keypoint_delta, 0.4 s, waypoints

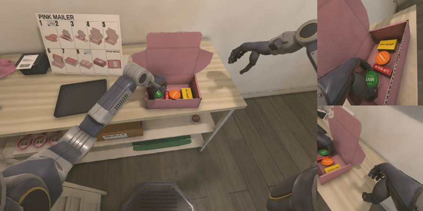R 336 415 492, -21 98 -1, -45 -9 89, 51, tips 15 14 124, 21 80 125, 4 80 125, -13 81 122, -28 83 109. L 0 565 465, 1 100 1, -61 1 -79, 48, tips 15 -15 124, 24 -76 125, 7 -79 126, -10 -43 56, -22 -42 51. Base. Head 0 55. Camera 594, 0 82 57, 100 0 0

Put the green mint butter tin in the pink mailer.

R499500500502500497498499505t500500500i499500500m500499500r500500500l500500500 L500502501496499494501500501t500502500i500497500m500497500r500500500l500500500 B500500500 E503499
